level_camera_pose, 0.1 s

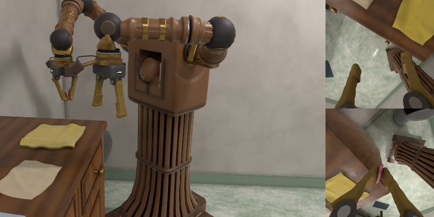R -342 296 965, 3 100 2, 77 -3 64, 5. L -135 237 696, -1 100 0, -72 0 70, 100. Camera 1220, 2 32 95, 100 -5 0
R414574491503600502577497564005 L466559424499600500428500570100

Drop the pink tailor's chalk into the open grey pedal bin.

R409578509503600502572496569004
